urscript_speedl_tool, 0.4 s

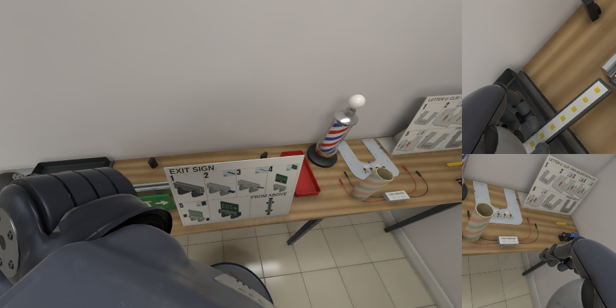R 546 337 51, 0 100 0, 56 0 83, 96, tips 15 -12 123, 21 106 124, 4 106 125, -13 107 122, -28 104 102. L -574 633 308, -3 99 -11, -7 -11 -99, 7, tips 19 -31 106, 18 -62 108, 6 -45 63, -10 -43 56, -22 -41 51. Base. Head 34 52. Camera 725, 0 79 62, 100 0 0

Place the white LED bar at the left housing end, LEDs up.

speedl(in_tool([0.000, 0.000, 0.000, 0.00, 0.00, 0.00]), a=5) # right
rq_move(0) # right
set_thumb([0.000, 0.000, 0.000]) # right
set_index([0.000, 0.000, 0.000]) # right
set_middle([0.000, 0.000, 0.000]) # right
set_ring([0.000, 0.000, 0.000]) # right
set_little([0.000, 0.000, 0.000]) # right
speedl(in_tool([0.005, -0.008, 0.064, -0.03, 0.00, -0.28]), a=5) # left
rq_move(255) # left
set_thumb([0.000, 0.000, 0.000]) # left
set_index([0.000, 0.000, 0.000]) # left
set_middle([0.000, 0.000, 0.000]) # left
set_ring([0.000, 0.000, 0.000]) # left
set_little([0.000, 0.000, 0.000]) # left
set_base([0.000, 0.000, 0.000])
set_head([0.00, 0.00])
